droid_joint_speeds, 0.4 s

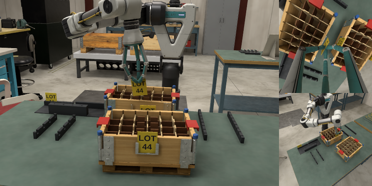R joints 77 45 -65 99 -93 100 -127, 505 -132 227, 0 14 -99, 100 -3 0, 0, tips 0 -7 198, 4 3 199, -5 3 199. Torso joints 444. Base. Camera 1520 -5 507, -94 -11 -31, -13 99 2

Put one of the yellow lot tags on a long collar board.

[-0.03, 0.00, -0.01, 0.00, -0.02, -0.03, -0.01, 1.00, 0.000, 0.000, 0.000, 0.000, 0.000, 0.000, 0.000, 0.000, 0.000, 0.000, 0.000, 0.000, 0.000]
